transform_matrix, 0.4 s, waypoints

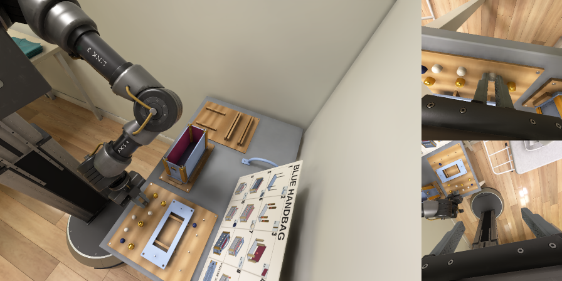R 336 -155 516, 0 0 -100, 0 -100 0, 110. L 361 119 16, 42 1 -91, -3 100 0, 14. Camera 676 56 735, -29 50 -82, 85 53 2
right matrix: 1.000 -0.001 0.000 0.336 -0.001 -1.000 0.000 -0.155 0.000 0.000 -1.000 0.516; gripper: 0.110
left matrix: -0.906 -0.029 0.421 0.361 -0.026 1.000 0.013 0.119 -0.422 0.001 -0.907 0.016; gripper: 0.014

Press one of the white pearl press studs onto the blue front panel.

right matrix: 1.000 -0.001 0.000 0.336 -0.001 -1.000 0.000 -0.153 0.000 0.000 -1.000 0.515
left matrix: -0.906 -0.029 0.422 0.360 -0.027 1.000 0.009 0.119 -0.422 -0.004 -0.907 0.026; gripper: 0.000
